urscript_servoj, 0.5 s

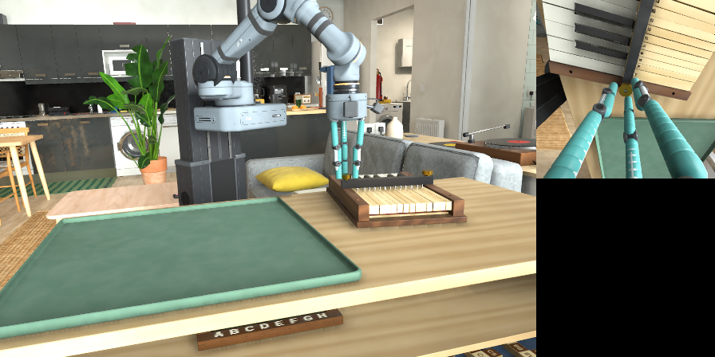R joints 60 -71 49 85 -14 53 72, 564 -56 95, 0 0 -100, 97 25 0, 33. Torso joints 789. Base. Camera 1149 -894 303, -71 68 -21, 70 72 -4
servoj([1.0516, -1.2399, 0.8601, 1.4808, -0.2500, 0.9292, 1.2625])
rq_move(190)
set_torso([0.789])
set_base([0.000, 0.000, 0.0000])

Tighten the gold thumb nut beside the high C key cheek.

servoj([1.0663, -1.2557, 0.8782, 1.4694, -0.2396, 0.9188, 0.1945])
set_torso([0.794])
set_base([0.000, 0.000, -0.0002])
